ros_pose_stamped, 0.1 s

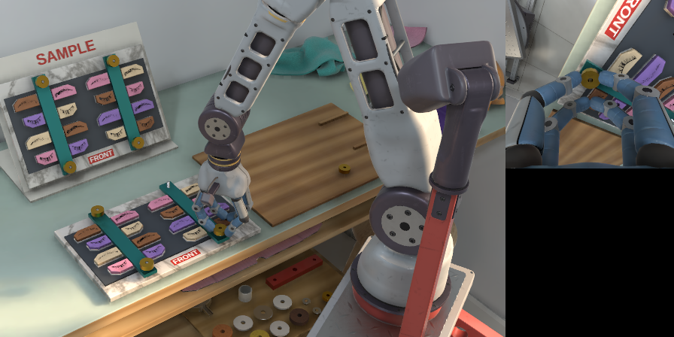R 649 -10 48, 1 -7 -100, 99 14 0, 19, tips 19 -17 146, 18 19 146, -18 7 143, -18 -7 143. Base. Camera 94 1056 1051, 34 -73 -59, -89 -46 5
pose: {position: {x: 0.6489, y: -0.0095, z: 0.0484}, orientation: {x: 0.656, y: 0.754, z: -0.022, w: 0.026}}
gripper: {position: 0.0195}
thumb: {thumb_x: 0.0188, thumb_y: -0.0168, thumb_z: 0.1461}
index: {index_x: 0.0184, index_y: 0.0187, index_z: 0.1462}
middle: {middle_x: -0.0184, middle_y: 0.0068, middle_z: 0.1425}
ring: {ring_x: -0.0184, ring_y: -0.0067, ring_z: 0.1426}
base: {forward: 0.0000, left: 0.0000, turn_left: 0.000}

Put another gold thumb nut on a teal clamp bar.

pose: {position: {x: 0.6412, y: -0.0106, z: 0.0474}, orientation: {x: 0.838, y: 0.544, z: -0.029, w: 0.019}}
gripper: {position: 0.0045}
thumb: {thumb_x: 0.0182, thumb_y: -0.0074, thumb_z: 0.1420}
index: {index_x: 0.0204, index_y: 0.0037, index_z: 0.1412}
middle: {middle_x: -0.0184, middle_y: 0.0047, middle_z: 0.1415}
ring: {ring_x: -0.0184, ring_y: -0.0039, ring_z: 0.1416}
